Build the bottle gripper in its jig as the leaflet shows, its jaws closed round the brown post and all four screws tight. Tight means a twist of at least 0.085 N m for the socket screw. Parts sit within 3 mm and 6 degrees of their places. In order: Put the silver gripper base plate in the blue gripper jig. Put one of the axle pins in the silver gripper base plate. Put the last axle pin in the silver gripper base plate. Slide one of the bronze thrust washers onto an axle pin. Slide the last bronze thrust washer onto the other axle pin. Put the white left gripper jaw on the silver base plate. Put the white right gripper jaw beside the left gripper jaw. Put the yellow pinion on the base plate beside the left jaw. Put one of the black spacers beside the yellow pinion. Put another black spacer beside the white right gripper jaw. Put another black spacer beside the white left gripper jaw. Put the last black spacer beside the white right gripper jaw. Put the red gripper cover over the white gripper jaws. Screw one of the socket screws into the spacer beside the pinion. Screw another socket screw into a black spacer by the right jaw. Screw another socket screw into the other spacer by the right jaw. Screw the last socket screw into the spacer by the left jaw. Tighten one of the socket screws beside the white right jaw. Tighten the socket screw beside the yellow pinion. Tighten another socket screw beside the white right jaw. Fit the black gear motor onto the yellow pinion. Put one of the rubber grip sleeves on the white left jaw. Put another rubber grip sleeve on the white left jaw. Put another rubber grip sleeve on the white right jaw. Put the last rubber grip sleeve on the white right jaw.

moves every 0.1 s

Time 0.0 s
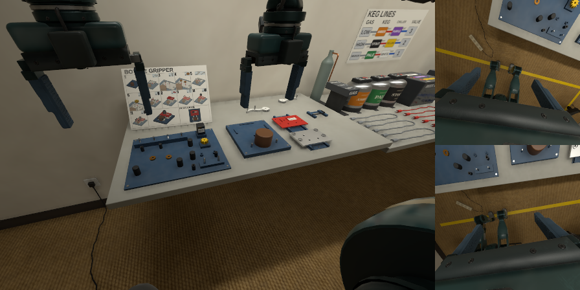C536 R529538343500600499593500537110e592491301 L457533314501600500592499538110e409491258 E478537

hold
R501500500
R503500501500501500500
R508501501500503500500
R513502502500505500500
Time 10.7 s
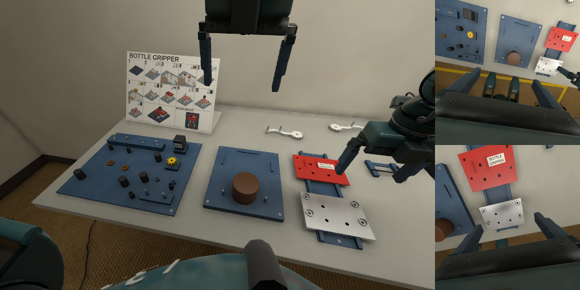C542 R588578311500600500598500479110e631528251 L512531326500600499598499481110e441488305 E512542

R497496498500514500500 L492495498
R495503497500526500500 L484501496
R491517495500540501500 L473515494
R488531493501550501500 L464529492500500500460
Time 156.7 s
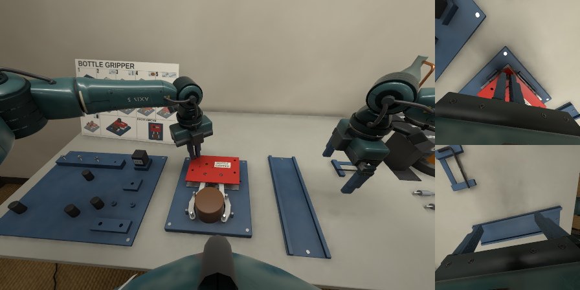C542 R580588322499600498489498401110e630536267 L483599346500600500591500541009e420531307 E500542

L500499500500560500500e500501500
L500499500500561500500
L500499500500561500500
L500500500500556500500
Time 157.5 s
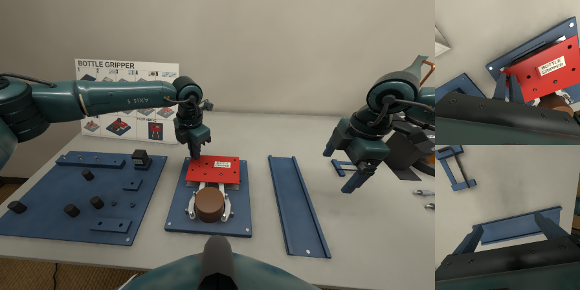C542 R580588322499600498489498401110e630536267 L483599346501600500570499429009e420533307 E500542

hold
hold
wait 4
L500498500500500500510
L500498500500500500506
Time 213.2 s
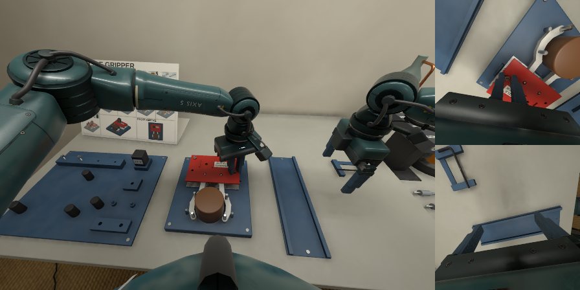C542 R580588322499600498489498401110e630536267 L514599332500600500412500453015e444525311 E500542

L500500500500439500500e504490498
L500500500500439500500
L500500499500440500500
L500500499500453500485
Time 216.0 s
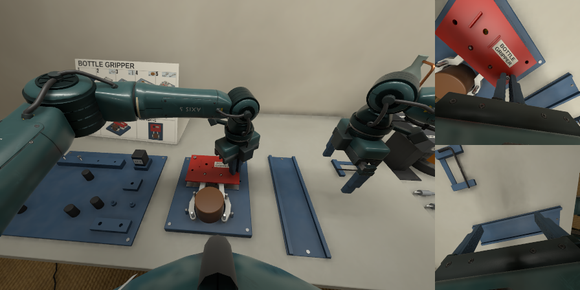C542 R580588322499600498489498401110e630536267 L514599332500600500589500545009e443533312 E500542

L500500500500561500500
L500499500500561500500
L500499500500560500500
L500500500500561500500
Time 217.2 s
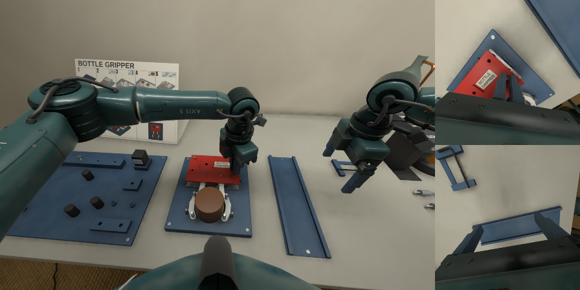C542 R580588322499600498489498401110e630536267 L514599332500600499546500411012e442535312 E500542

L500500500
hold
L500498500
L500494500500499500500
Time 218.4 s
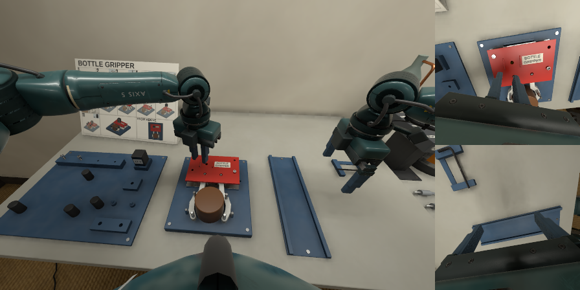C542 R580588322499600498489498401110e630536267 L485590336501600500593499464023e416529306 E500542

L438500509499460500500
L438501509499460500500
L438502509500460500500
L437502509500460500500
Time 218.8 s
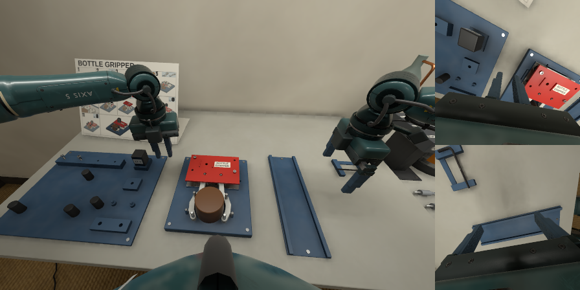C542 R580588322499600498489498401110e630536267 L459590340501600500597499523023e398529295 E500542

L437502509500460500500
L438502509499460501500e474502475
L438503509499461501500e478500476
L438504510500460500500
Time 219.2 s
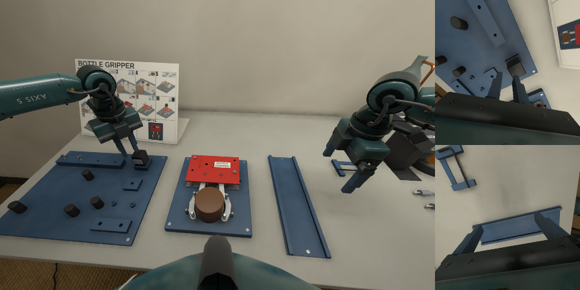C542 R580588322499600498489498401110e630536267 L432591343501600499568500574023e386530284 E500542

L437504510500460500500
L437505509500460501500
L440506509500461501500
L441507509500460500500
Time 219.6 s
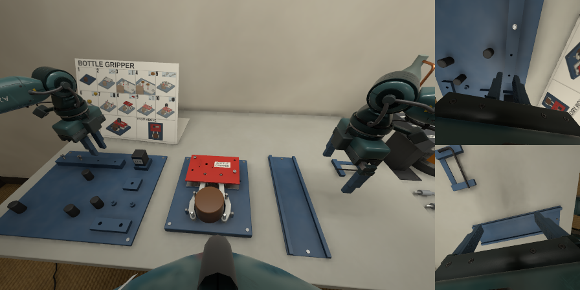C542 R580588322499600498489498401110e630536267 L405593347501600500514500599023e380532276 E500542

L446509508500461500500
L457510506500465501500e499501498
L471511505500473501500
L485510503500483501500
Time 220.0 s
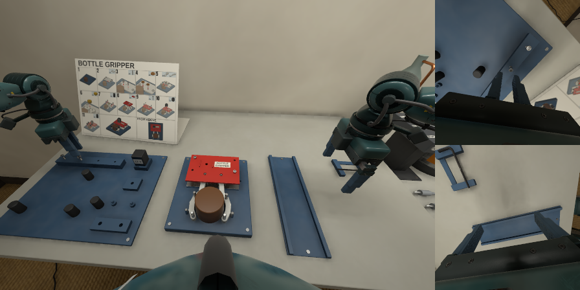C542 R580588322499600498489498401110e630536267 L386598350501600499463501593023e379534276 E500542

L493509501500491500500
L498506500
hold
hold
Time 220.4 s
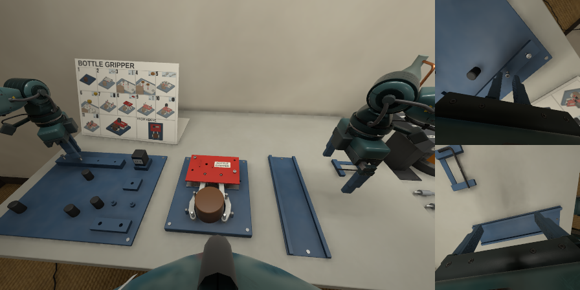C542 R580588322499600498489498401110e630536267 L384600350501600499456501590023e379535276 E500542

L500500501
hold
hold
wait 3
L500501500
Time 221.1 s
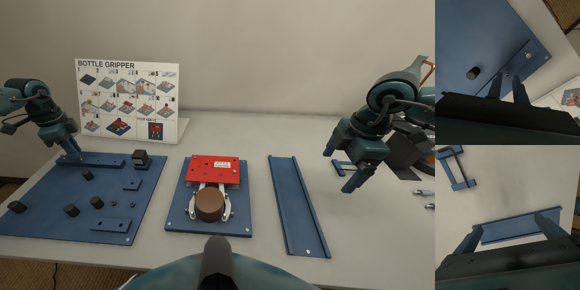C542 R580588322499600498489498401110e630536267 L384600350501600499456501590023e379535276 E500542

hold
hold
hold
L500503499
L500506499
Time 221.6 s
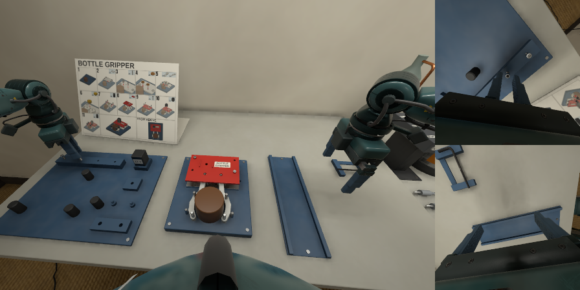C542 R580588322499600498489498401110e630536267 L384601350501600499456501590023e379535276 E500542

L500507500
L500505500
L500503500
hold
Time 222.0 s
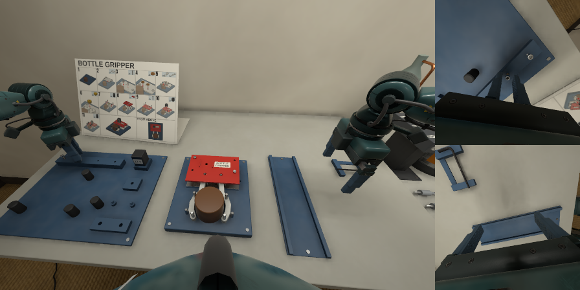C542 R580588322499600498489498401110e630536267 L384603350501600499456501590023e379536276 E500542

hold
L500500500501500500478
hold
hold
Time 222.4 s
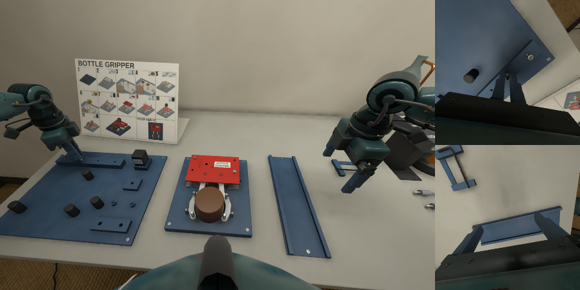C542 R580588322499600498489498401110e630536267 L384603350501600500456500590009e379536276 E500542

hold
hold
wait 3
L500496500
L500489500
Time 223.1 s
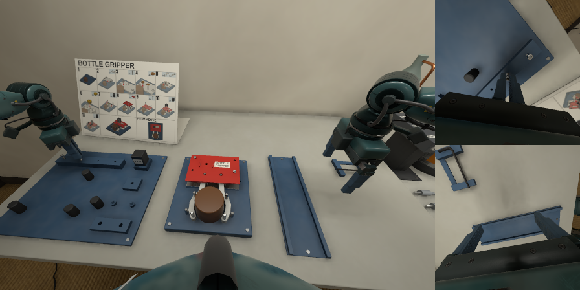C542 R580588322499600498489498401110e630536267 L384603350501600500456500590008e379536276 E500542

L500478500
L502469500499498500500
L513467499499490501500
L526471498500480501500
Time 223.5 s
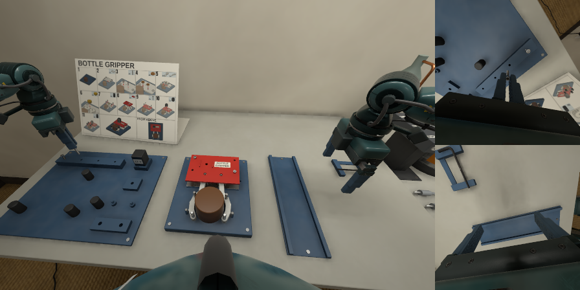C542 R580588322499600498489498401110e630536267 L386591350500600500450500587008e379532275 E500542

L541481498500472500500
L552489497500467499500e506492508
L558494497500465499500e509490511
L561494497500464500500
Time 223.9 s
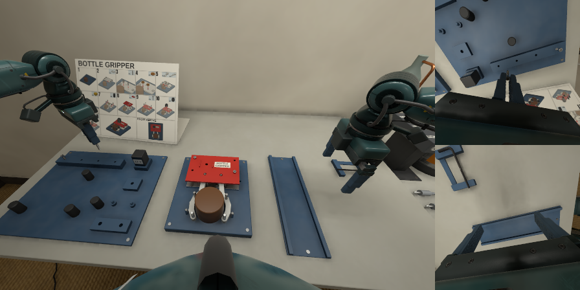C542 R580588322499600498489498401110e630536267 L407585349500600500417500556008e381528278 E500542

L562495497500464500500
L562496497500465499500
L562497497500465499500
L563497497500464499500
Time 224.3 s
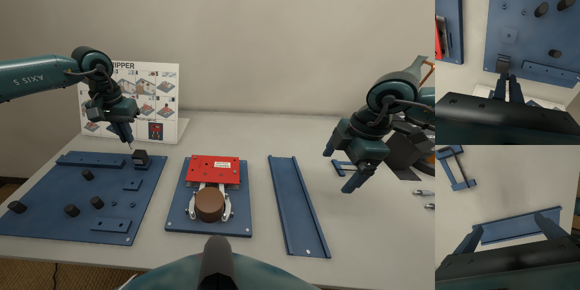C542 R580588322499600498489498401110e630536267 L437583348500600500400500500008e390525287 E500542

L562498497500464499500e530490525
L562498497500465499500e533489524
L562498497500465500500e537490524
L562498497500464500500e541491523
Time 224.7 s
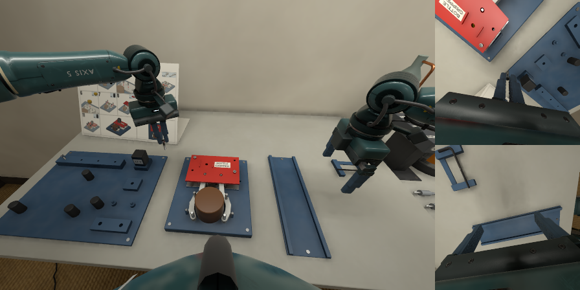C542 R580588322499600498489498401110e630536267 L464582347500600500413500450008e404521298 E500542

L561498497500464499500
L561498496500465499500
L562499496500465499500
L563500497500465500500
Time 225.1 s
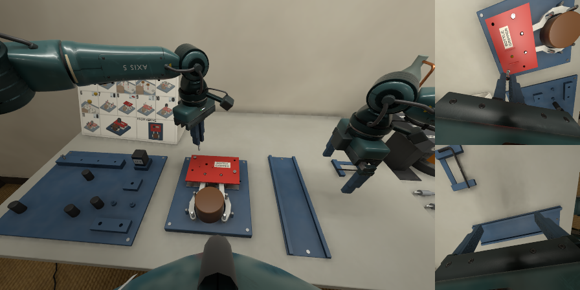C542 R580588322499600498489498401110e630536267 L487582345500600500445500417008e424519306 E500542

L561502497500465500500
L556504497500466500500
L543509497500471500500
L531513498501478499500
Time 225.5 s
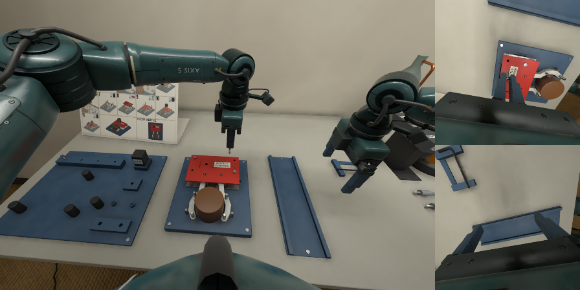C542 R580588322499600498489498401110e630536267 L512584344499600499494499400008e445519309 E500542

L517514500501487499500
L506512500500495500500
L501509500
hold
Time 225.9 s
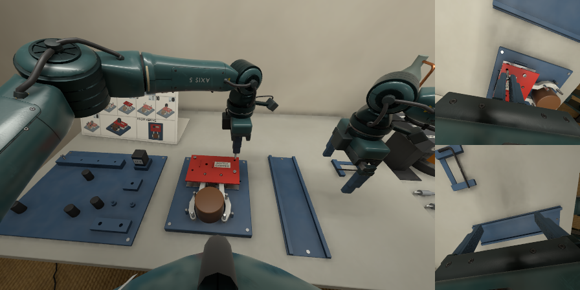C542 R580588322499600498489498401110e630536267 L515589344500600500502500400008e450522310 E500542

hold
L500501500
hold
hold
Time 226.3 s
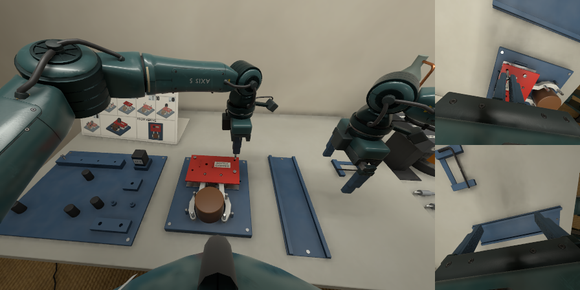C542 R580588322499600498489498401110e630536267 L515589344500600500502500400008e450522310 E500542

hold
L499502500500499499500
L499505500
L499508501
L500509500
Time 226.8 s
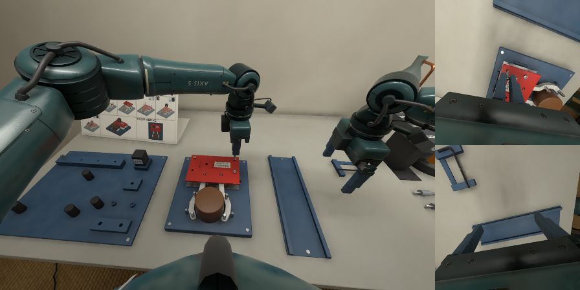C542 R580588322499600498489498401110e630536267 L515591344501600500502500400008e449523310 E500542

L500507500
L500504500
L500502500
hold
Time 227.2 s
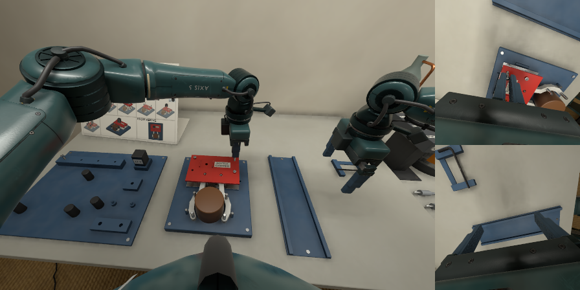C542 R580588322499600498489498401110e630536267 L515593344500600500502500400008e449524310 E500542

hold
hold
L500503500
L500506500
L500510500
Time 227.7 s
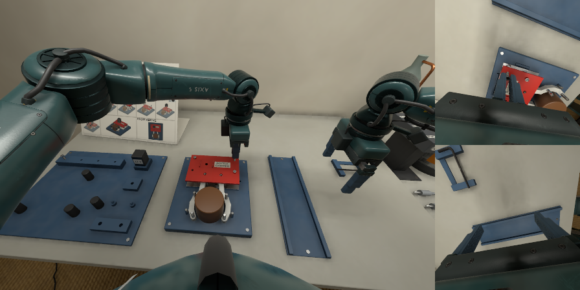C542 R580588322499600498489498401110e630536267 L515595344500600500502500400008e449525311 E500542

L500511500
L500509500
L500505500500504500500
L500502500500524500500
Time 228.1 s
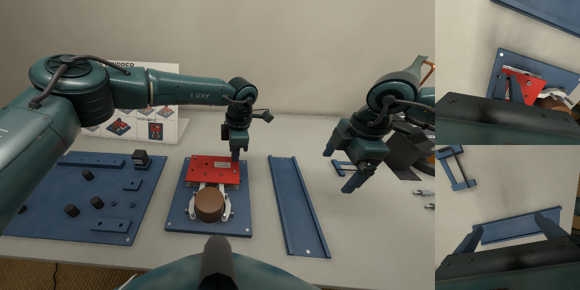C542 R580588322499600498489498401110e630536267 L515598344500600500500500400008e450527311 E500542

L500500500500546500500
L500501500500556500500
L500501500501558500500
L500501501501558500500
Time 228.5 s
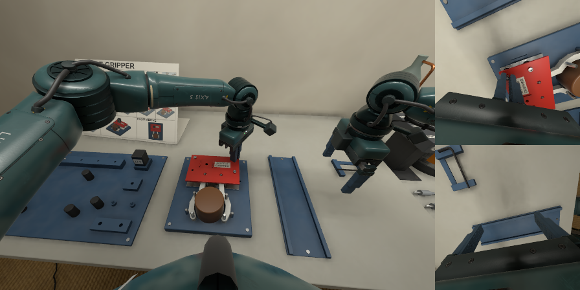C542 R580588322499600498489498401110e630536267 L515598344500600500432500427008e449529311 E500542

L500501501500559500500
L500501501500560500500
L500501501500559500500
L500501501500558500500
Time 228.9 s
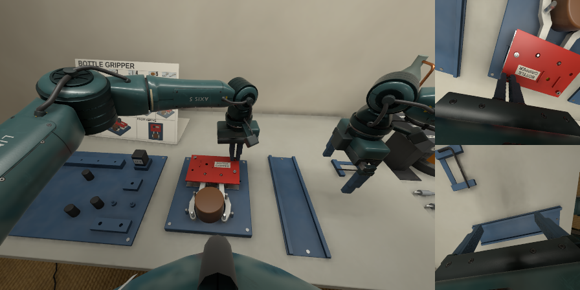C542 R580588322499600498489498401110e630536267 L515598344500600500400500506008e449531312 E500542

L500501501500559500500
L500501501500560500500
L500501501500559500500
L500501501500559500500
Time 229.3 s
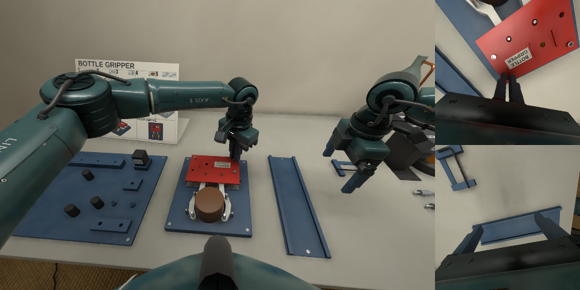C542 R580588322499600498489498401110e630536267 L515598344500600499441500581008e448533312 E500542

L500500501500558499500
L500500501500558499500
L500501501501560500500
L500501500501559500500
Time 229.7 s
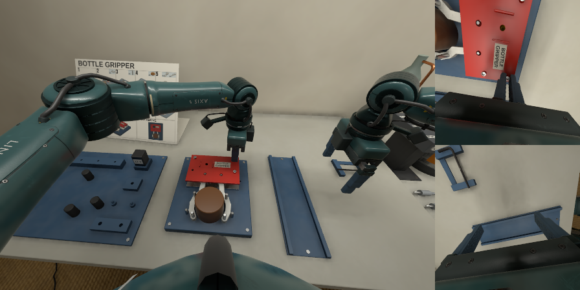C542 R580588322499600498489498401110e630536267 L515598344500600500523500597008e448534312 E500542

L500501500500559500500
L500501500500559500500
L500501500500559500500
L500501500500559500500
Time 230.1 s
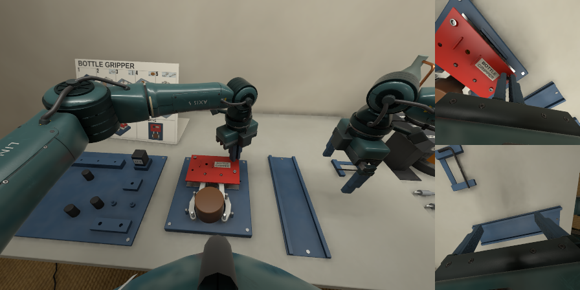C542 R580588322499600498489498401110e630536267 L515598344500600500590500545008e447536312 E500542

L500500500500559501500
L500500500500559501500
L500500500500559500500
L500501500500558500500
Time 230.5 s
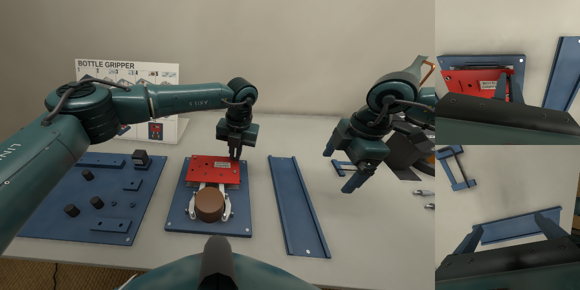C542 R580588322499600498489498401110e630536267 L515599344500600500591500459008e447537312 E500542

L500501500500554500500
L500500500500535500500
hold
hold
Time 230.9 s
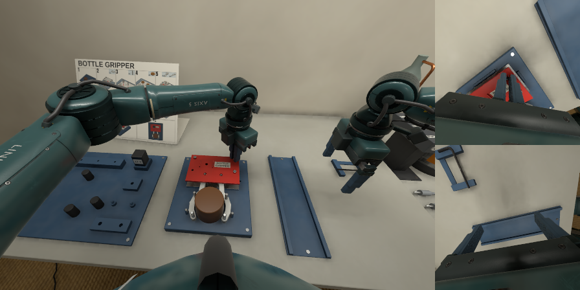C542 R580588322499600498489498401110e630536267 L515599344500600500559500419008e447537312 E500542

hold
L500500500500500500510
L500500500500500500507
hold
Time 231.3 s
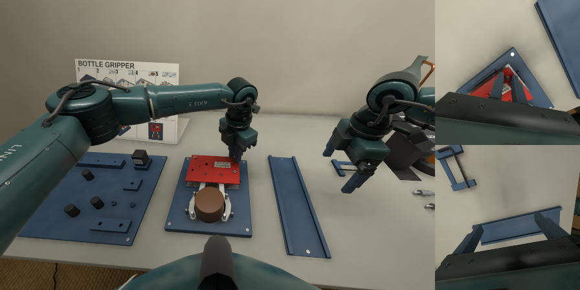C542 R580588322499600498489498401110e630536267 L515599344500600500559500419018e447537312 E500542

hold
L500500500500487500500
L500500500500463500500e501495500
L500500500500446500500
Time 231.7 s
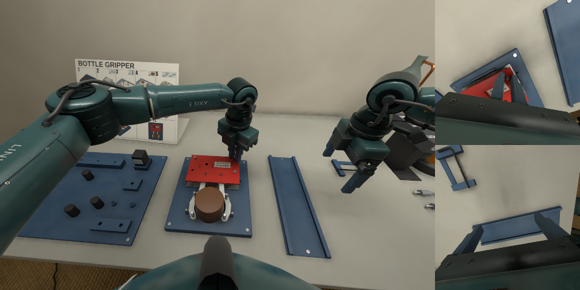C542 R580588322499600498489498401110e630536267 L515599344500600500577500436015e447536312 E500542

L500499500500441500500
L500500500500439500500
L500500500500439500500
L500500500500440500500
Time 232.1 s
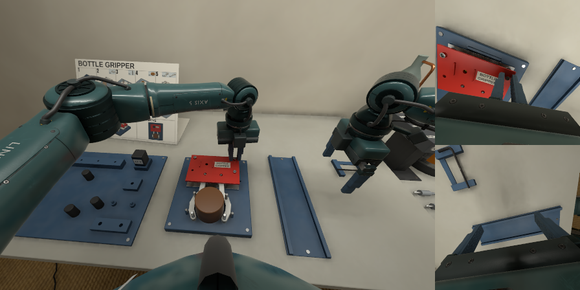C542 R580588322499600498489498401110e630536267 L515599344500600500598500519015e448535312 E500542

L500499500500439500500
L500499500500439500500
L500500500500440499500
L500500500500440499500
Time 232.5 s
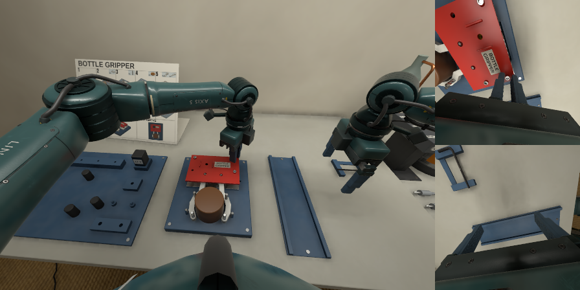C542 R580588322499600498489498401110e630536267 L515598344500600500546500589015e448535312 E500542

L500500500500439500500e502495500
L500500500500439500500
L500500500500440500500
L500500500500440500500
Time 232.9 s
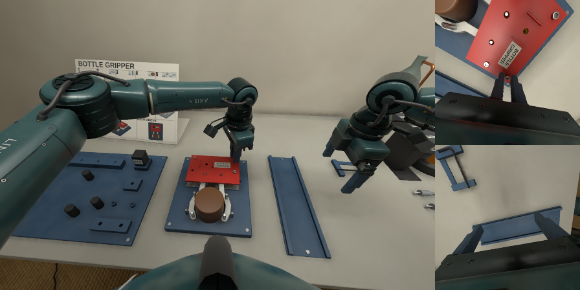C542 R580588322499600498489498401110e630536267 L515599344500600500459500591015e448533312 E500542

L500500500500440500500
L500500500500439500500
L500500500500439500500
L500500500500439500500e502492499
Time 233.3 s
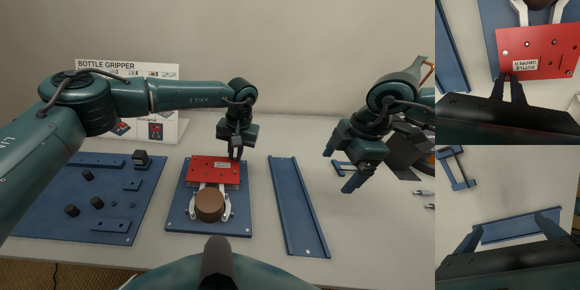C542 R580588322499600498489498401110e630536267 L515598344500600500403500525015e448532312 E500542

L500500500500440500500
L500500500500439500500
L500500499500439500500
L500500499500440500500
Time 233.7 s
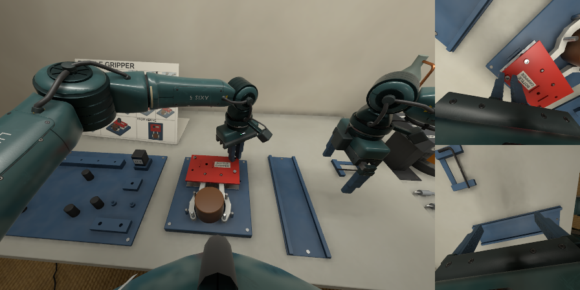C542 R580588322499600498489498401110e630536267 L515598344500600500420500439015e449529311 E500542

L501500500500440500500
L500500500500440500500
L500500500500440500500
L500500500500453500485
